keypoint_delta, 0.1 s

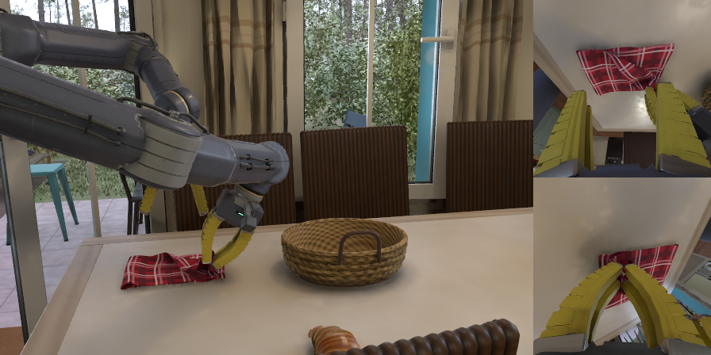R -128 422 1047, -50 87 -6, -85 -50 -13, 1. L -211 336 1116, -3 94 -33, 98 8 16, 101. Camera 1225, 0 22 97, 100 2 0

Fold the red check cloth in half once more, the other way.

R500506501498498499505502500 L491500486508496514516512517
